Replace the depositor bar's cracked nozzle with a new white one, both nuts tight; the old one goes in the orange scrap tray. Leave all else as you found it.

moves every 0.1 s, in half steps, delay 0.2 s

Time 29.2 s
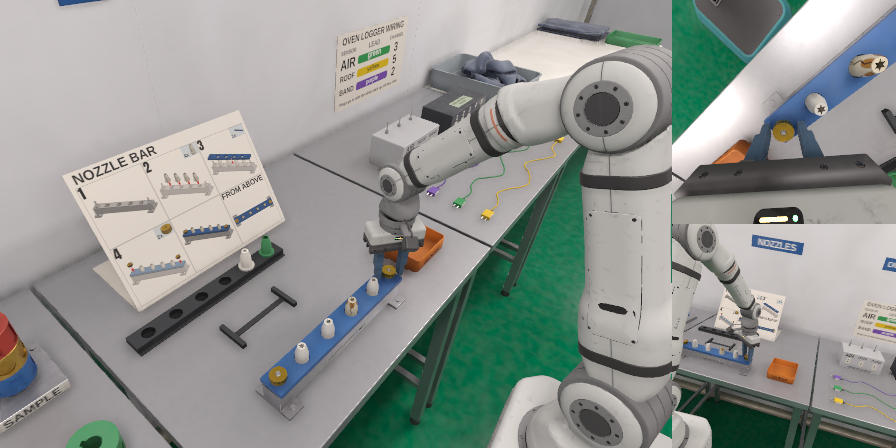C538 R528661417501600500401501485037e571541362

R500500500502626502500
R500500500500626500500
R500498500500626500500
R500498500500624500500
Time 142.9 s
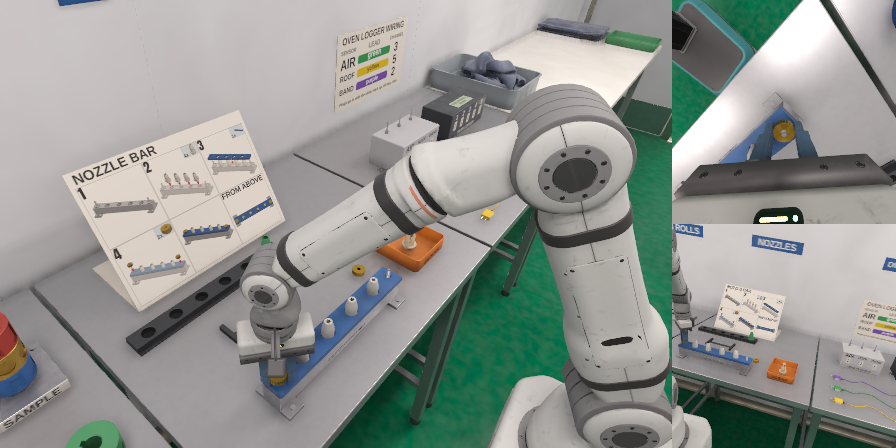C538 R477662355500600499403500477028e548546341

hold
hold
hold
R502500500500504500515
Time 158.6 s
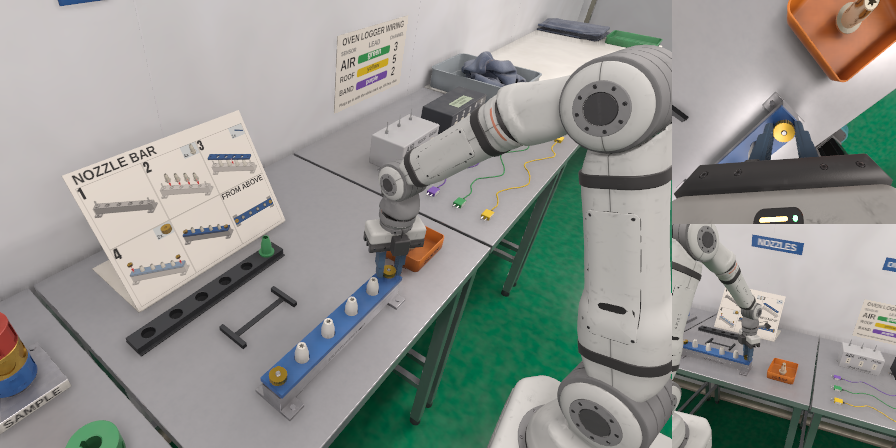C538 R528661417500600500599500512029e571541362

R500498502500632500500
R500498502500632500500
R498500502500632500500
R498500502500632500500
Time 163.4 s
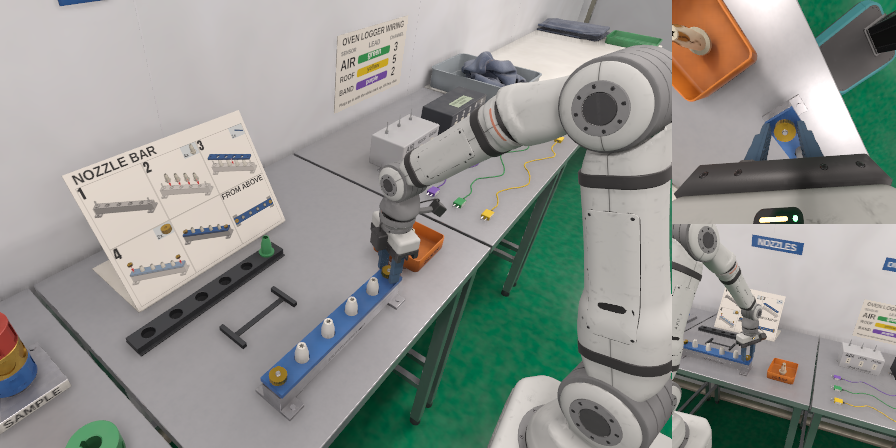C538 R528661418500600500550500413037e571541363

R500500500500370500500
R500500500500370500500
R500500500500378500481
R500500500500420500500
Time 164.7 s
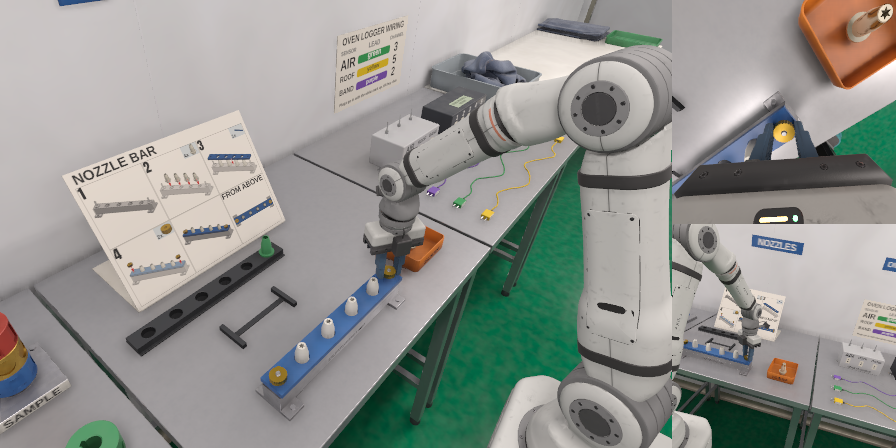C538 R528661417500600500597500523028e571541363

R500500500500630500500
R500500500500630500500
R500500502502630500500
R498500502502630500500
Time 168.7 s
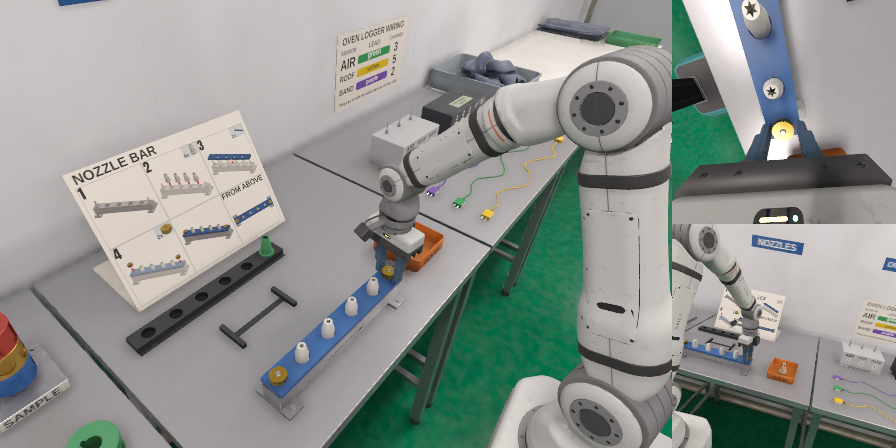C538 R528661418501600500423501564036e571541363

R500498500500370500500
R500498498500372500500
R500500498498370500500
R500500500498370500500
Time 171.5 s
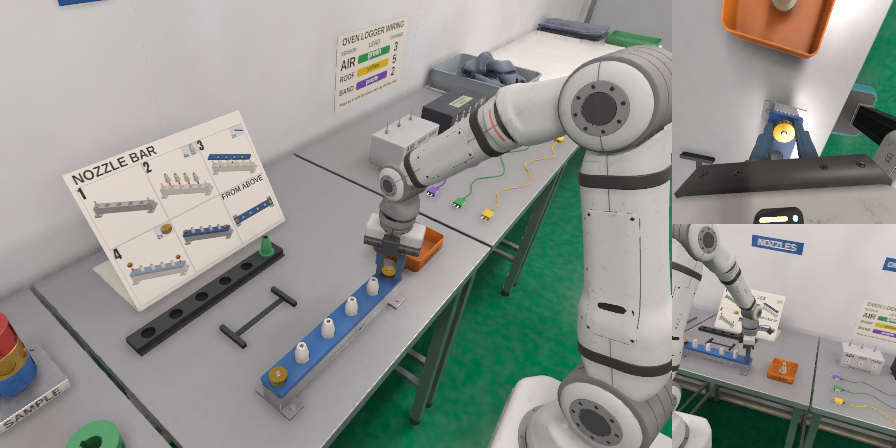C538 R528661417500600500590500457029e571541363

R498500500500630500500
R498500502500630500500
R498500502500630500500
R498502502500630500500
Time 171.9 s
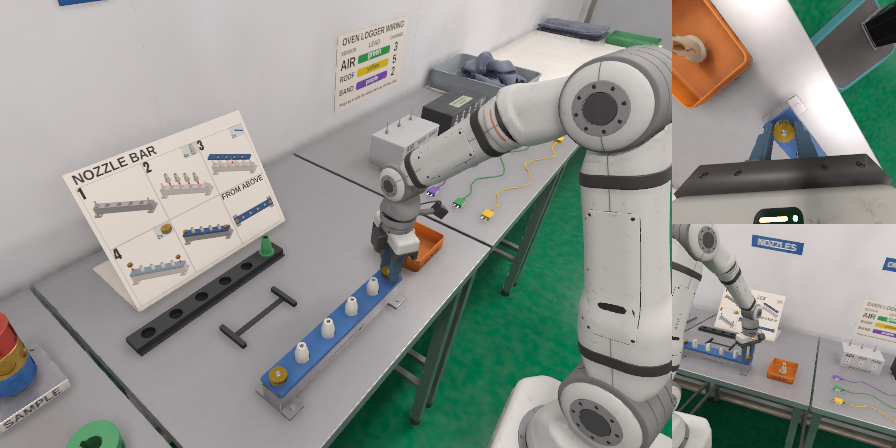C538 R528661417500600500524500403029e571541363

R498502504500630500500
R498502504500630500500
R498502504500630500500
R500502504502630500500
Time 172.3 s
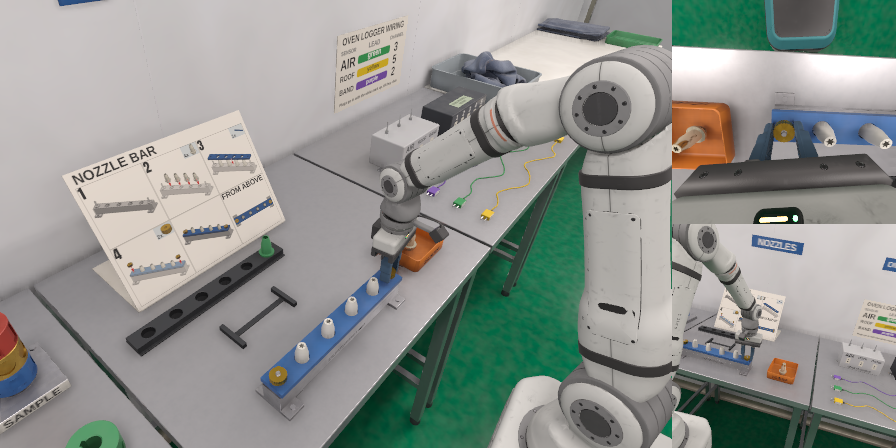C538 R528661417500600500439500421029e571541363

R500502504502630498500
R500502506500630498500
R500500506500630498500
R500500506502628498500
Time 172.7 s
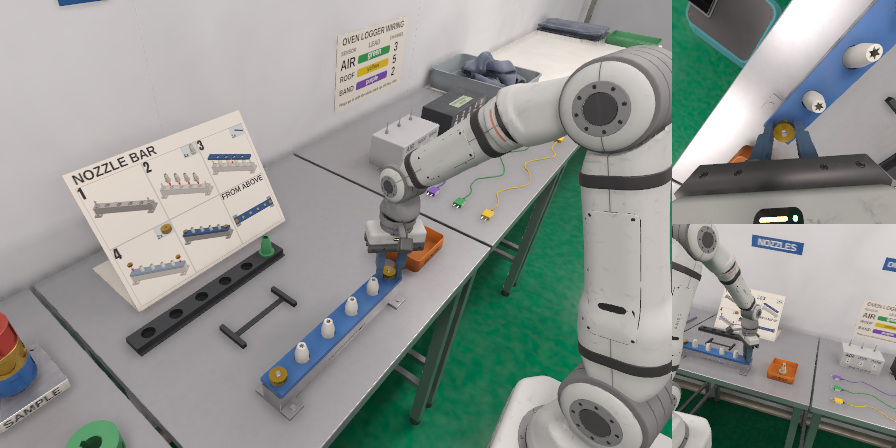C538 R528661417500600499400500498029e571541363

R502500506502628498500
R502500504502630498500
R502500504500630498500
R502500504500630498500
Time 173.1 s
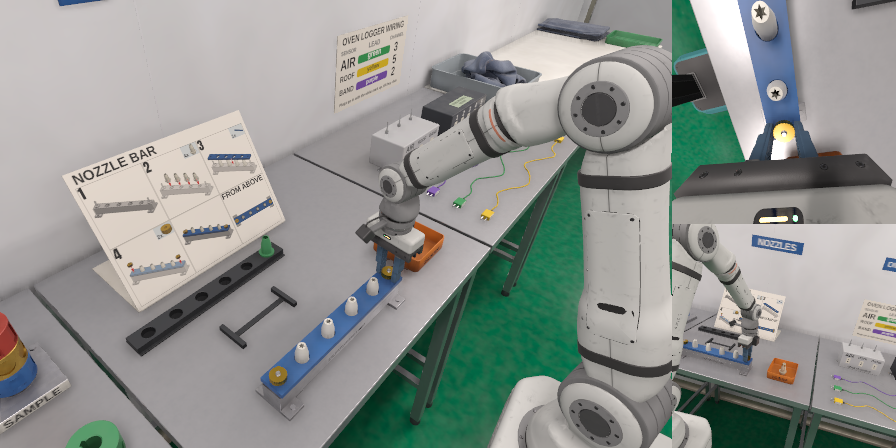C538 R528661417500600499435500576029e571541363

R502500504500630498500
R504500504500630498500
R504500502500622498514
R504500502500580500508
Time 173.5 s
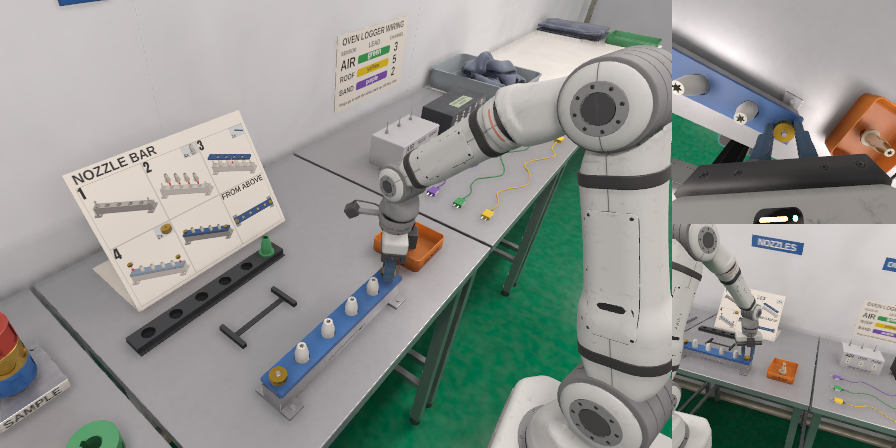C538 R528662417500600500519500598029e571541363

R502500500500534500500
hold
hold
hold
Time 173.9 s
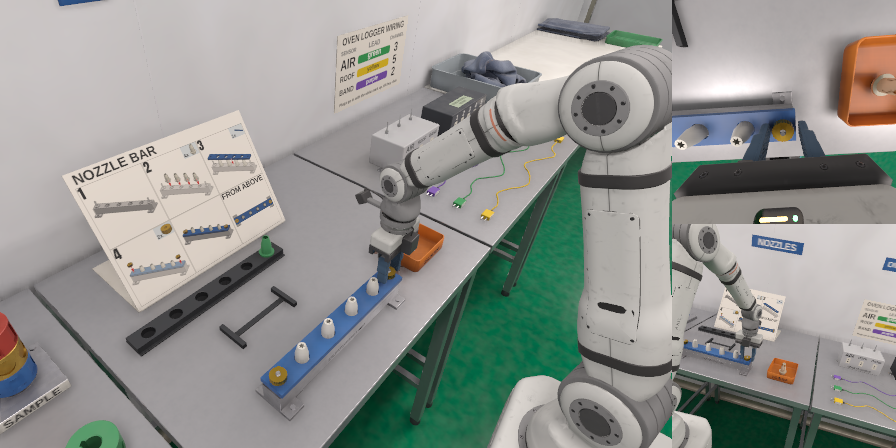C538 R528662417500600500561501579037e571541363

R500500500500492500500
R500500500500450500500
R500500500500404500500
R500500500500378500500
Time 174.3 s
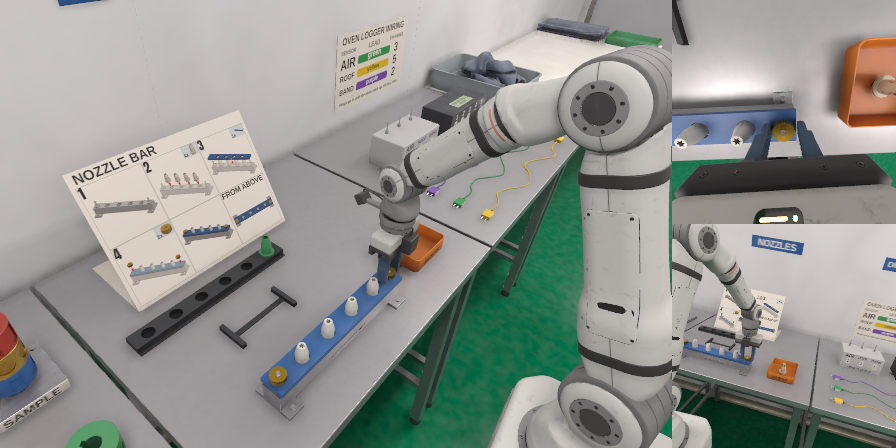C538 R528662417500600500558500582037e571541363

R500498500500374500500
R500498500500372500500
R500500500500372500500
R500500500500372500500
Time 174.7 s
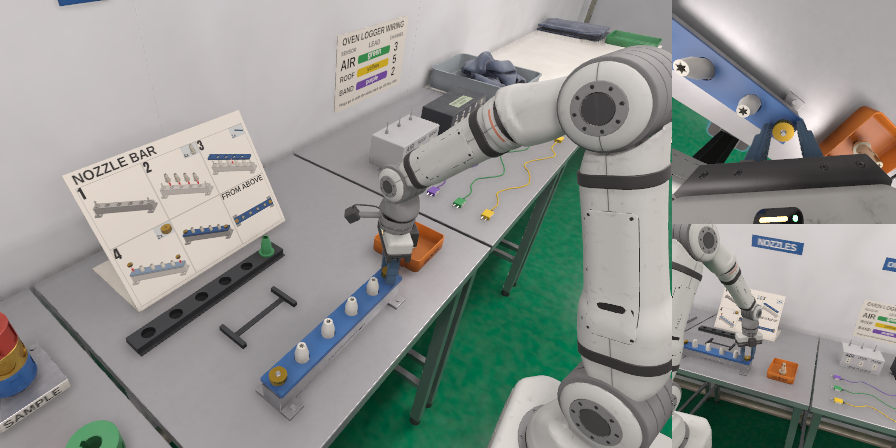C538 R528662417500600500480500598037e571541363

R500500500500372500500
R500500500500370500500
R500500500500370500500
R500500500498372500500
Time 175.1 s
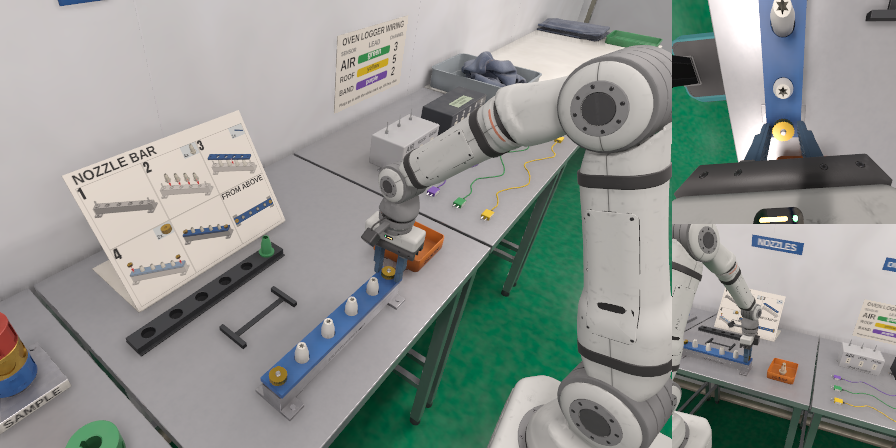C538 R528662417500600500412500547037e571541363

R502500500498372500500
R502500500500372500500
R500500500500372500500
R500500500500372500500
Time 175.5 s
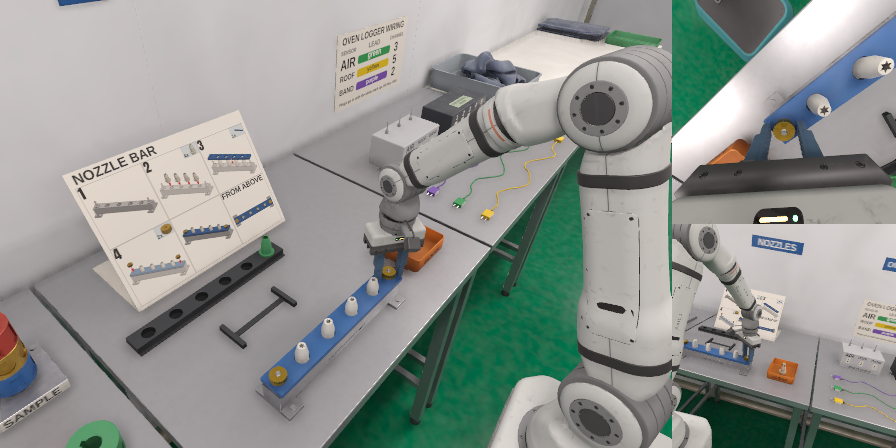C538 R528662418500600499408500461037e571541363

R500500502500372500500
R500498502500372500500
R500498500500372500500
R500500500500372500500
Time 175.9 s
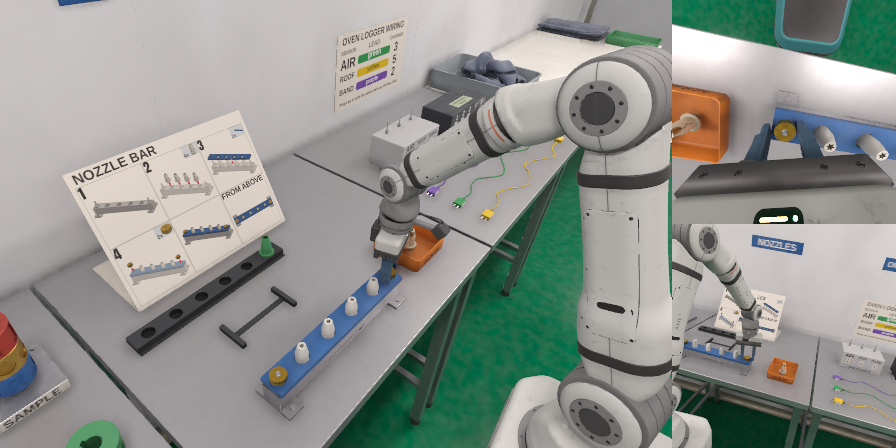C538 R528662418500600500472500404037e571541363

R500500500500372500500
R500500500500372500500
R500500500500380500481
R500500500500420500500
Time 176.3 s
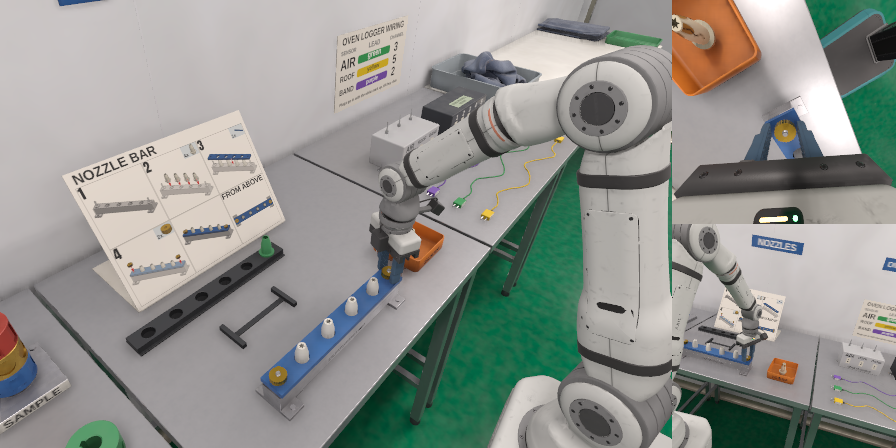C538 R528662418500600500556500417037e571541363

R500498500500466500500
hold
hold
hold
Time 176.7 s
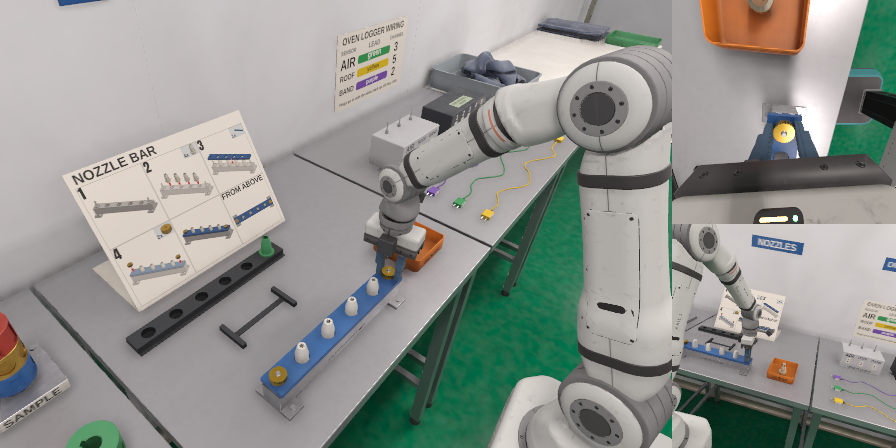C538 R528662417500600500587500451029e571541363

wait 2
R500498500500544500500
R500498500500590500500
R498500500500616500500
R498500500502616500500
R498500502502616500500
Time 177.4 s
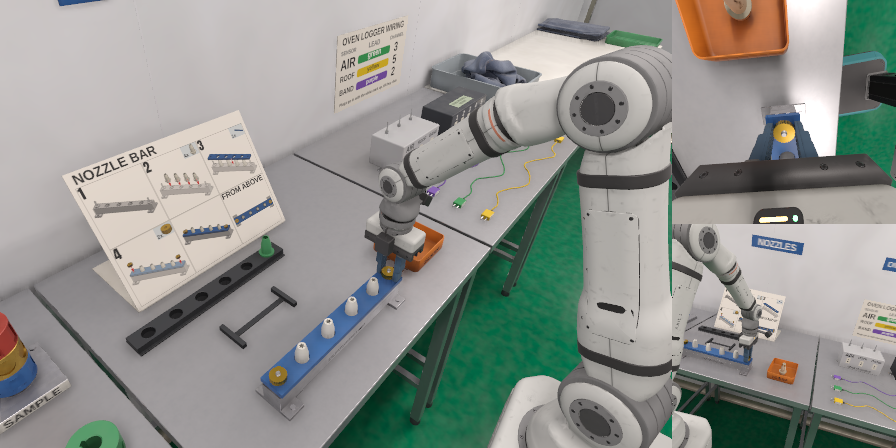C538 R528662417500600500577500437029e571541363

R498500502502618500500
R496500502502618500500
R496500502502618500500
R496500504502616500500
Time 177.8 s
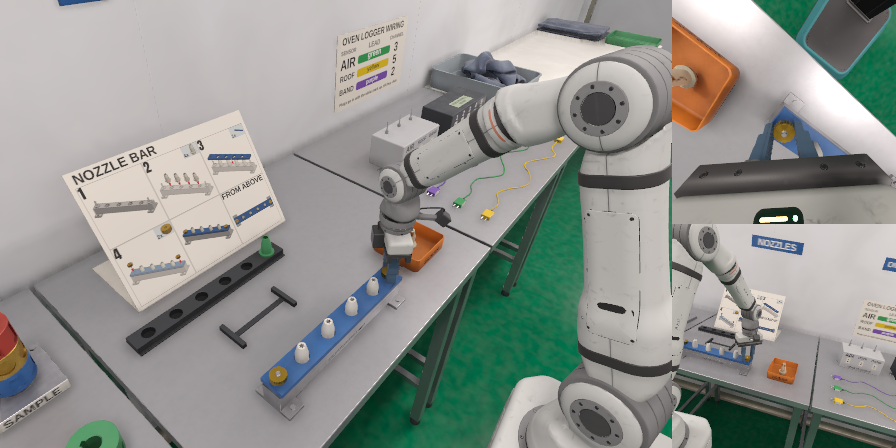C538 R528662417501600500498500400029e571541363

R498500504502616500500
R498500504502616500500
R498500506502618500500
R498500506502618500500
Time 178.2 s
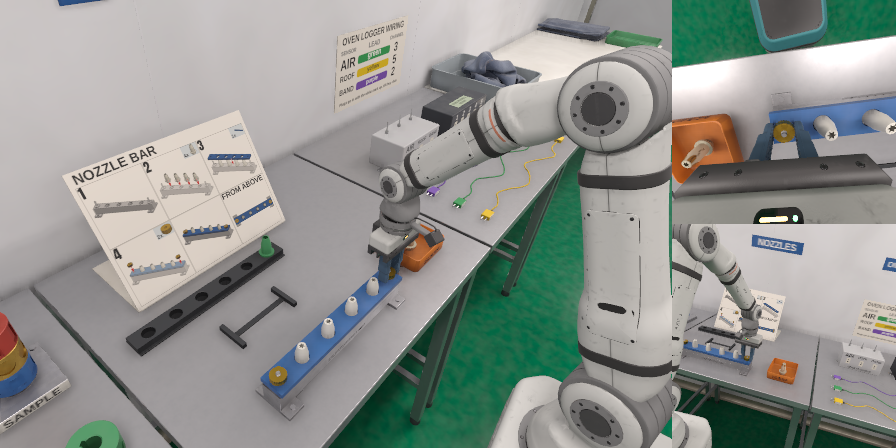C538 R528662417500600499427500432029e571541363

R498500506502614498500
R500500506502598498500
R500500506502580498500
R500500506502570498500
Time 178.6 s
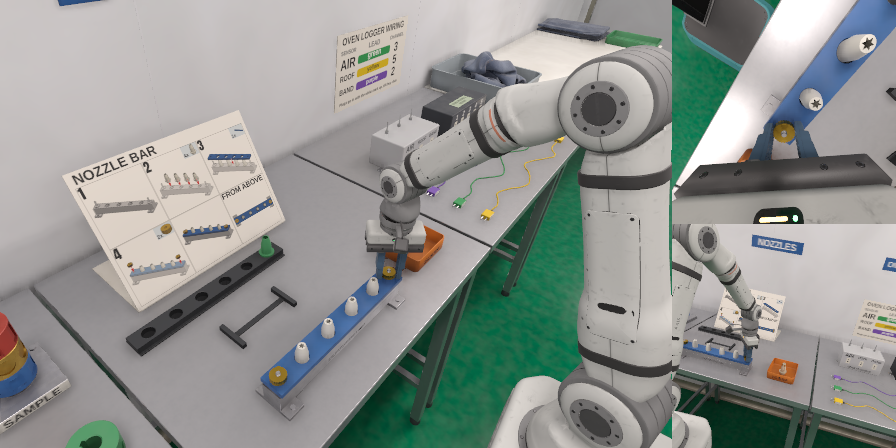C538 R528662417500600499400500505029e571541363

R502498504502568498500
R502498504502568498500
R502500504500566498500
R502500504500566498500
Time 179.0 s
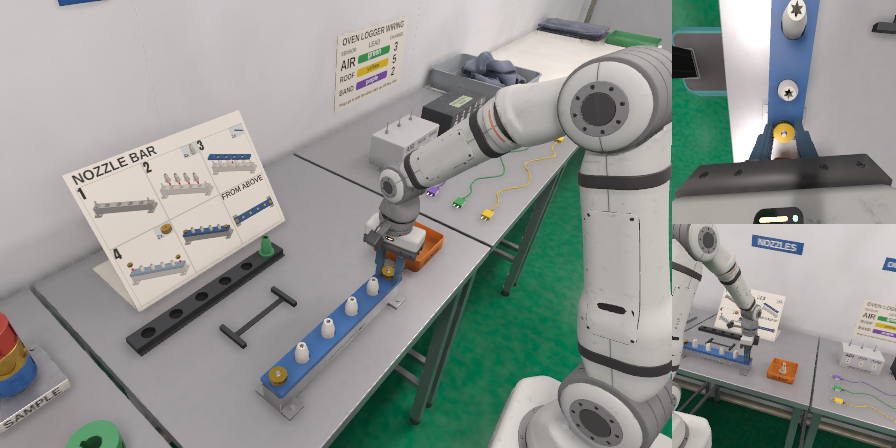C538 R528662417500600499416500554029e571541363

R502500504500568498500
R502500504500570498500
R500500500500486500500
R500500500
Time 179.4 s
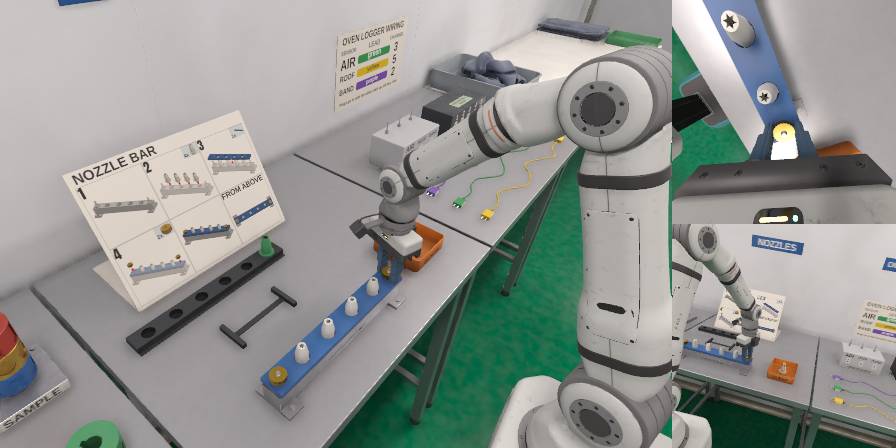C538 R528662417500600500448500585029e571541363

hold
hold
hold
R500500500500526500500
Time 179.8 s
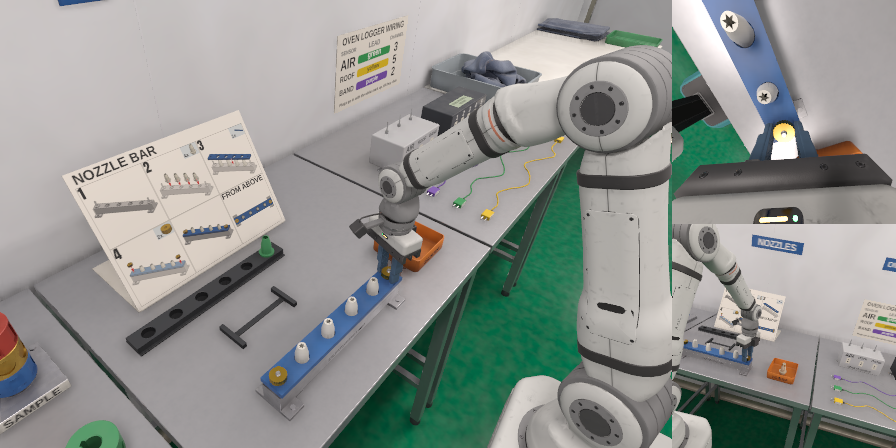C538 R528662417500600499443501582028e571541363

R500500500500550500500
R500500500500546500500
R500500500500524500500
hold
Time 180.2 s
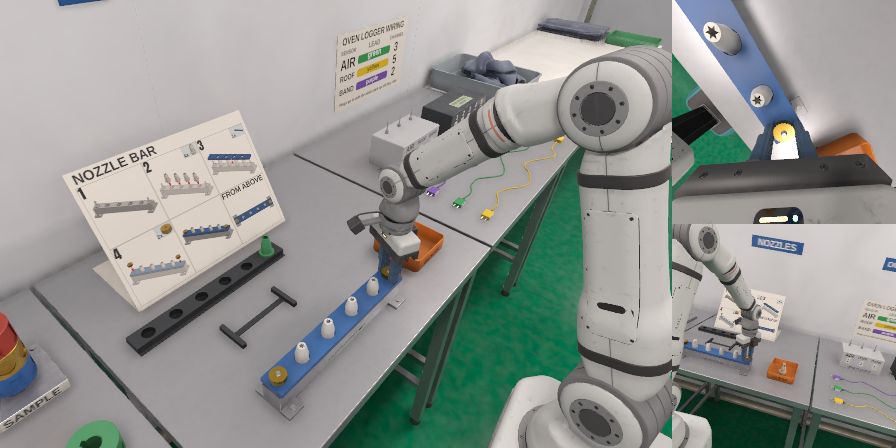C538 R528662417500600499460500592029e571541363

hold
R500500500500504500515
hold
hold
hold
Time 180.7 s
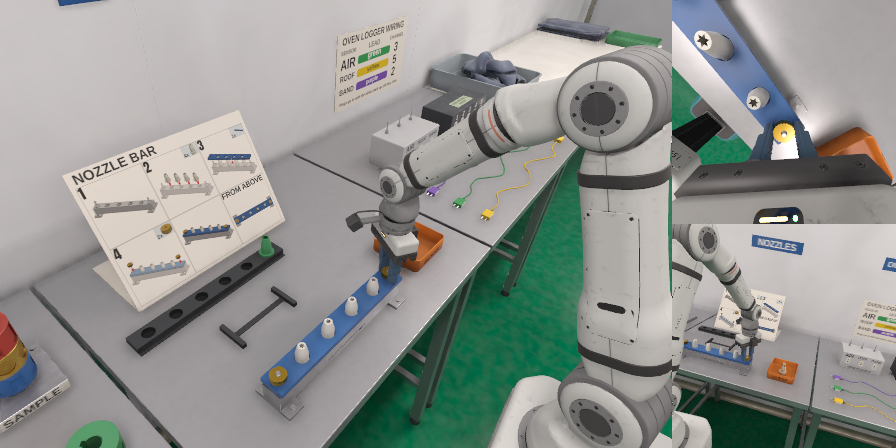C538 R528662417500600499464500593029e571541363

hold
hold
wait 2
R500482500
R500462500
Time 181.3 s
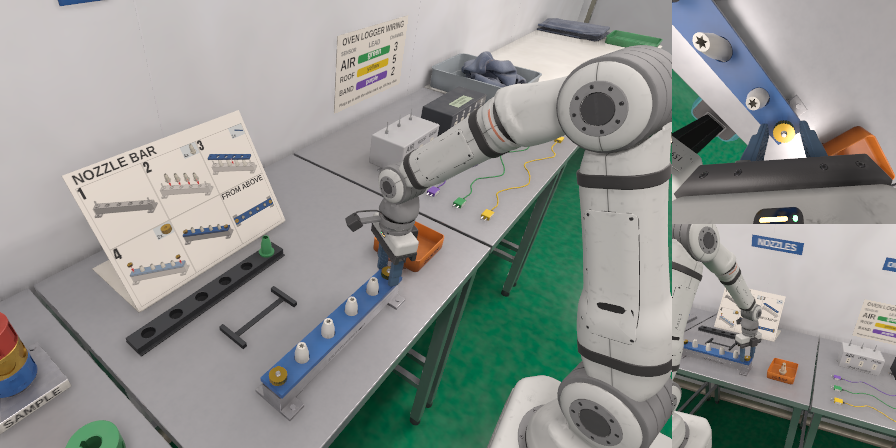C538 R528662417500600499465500594044e571541363

R498436500502500500500
R494418502502500500526
R483406511
R470406522
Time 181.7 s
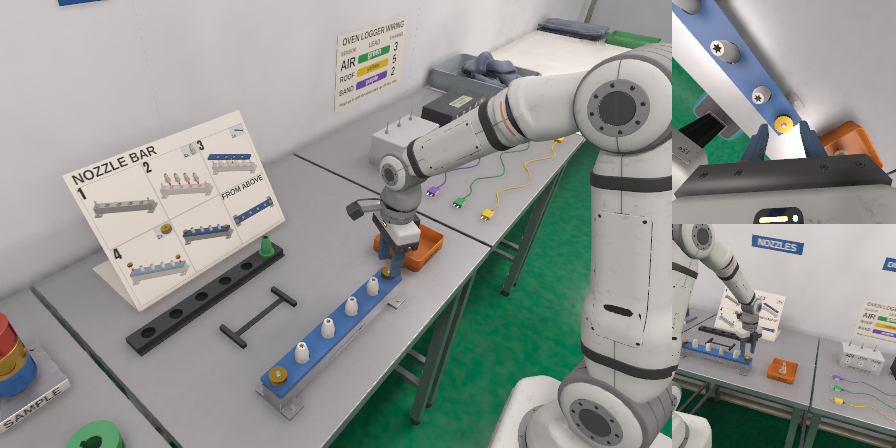C538 R528653417500600500465500594044e573540360

R456420535
R453436540
R460454535
R472468524
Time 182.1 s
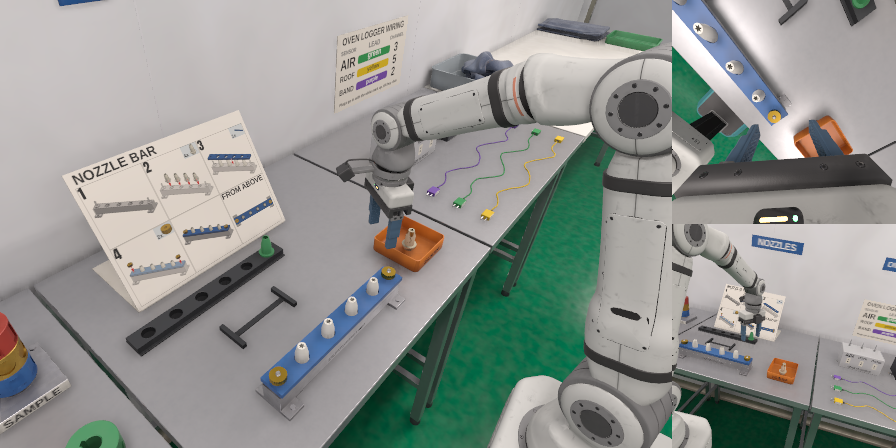C538 R521636422500600500465500594070e576538356

R487484511
R494494504
hold
hold
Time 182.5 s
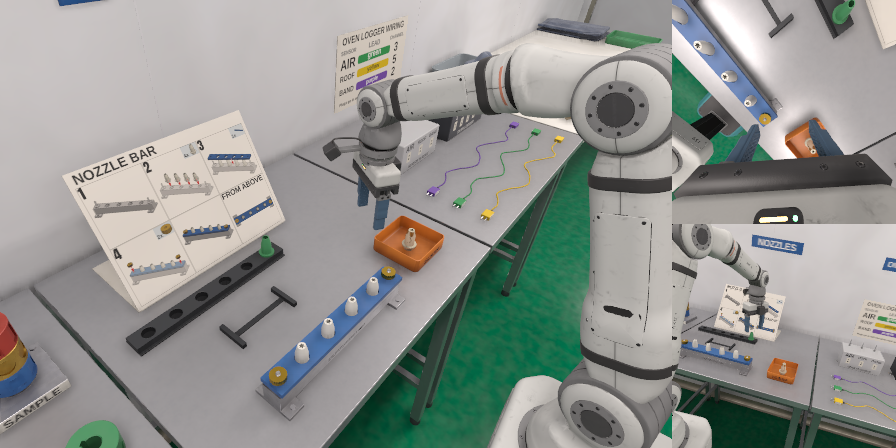C538 R517630426500600500465500594070e573540359

hold
hold
hold
hold
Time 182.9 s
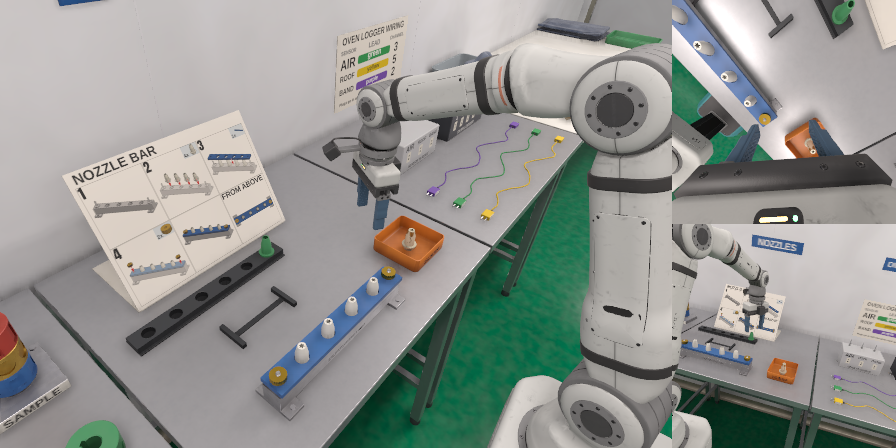C538 R516630426500600500465500594070e572540359

hold
hold
hold
hold
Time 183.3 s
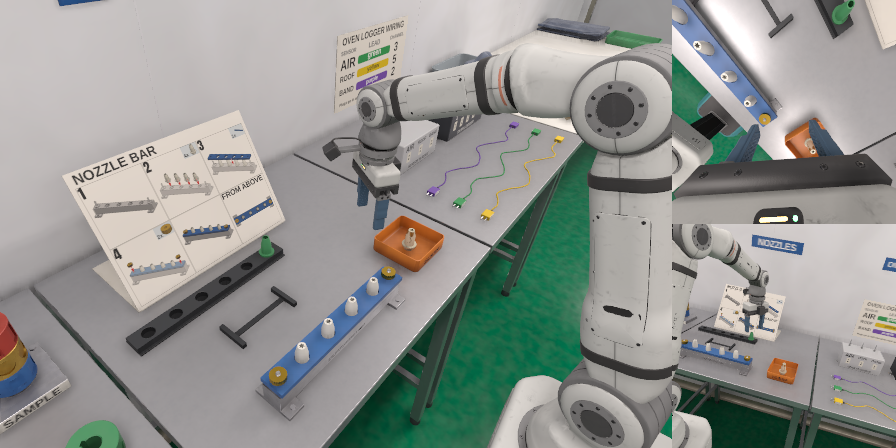C538 R516630426500600500465500594070e572540359

done
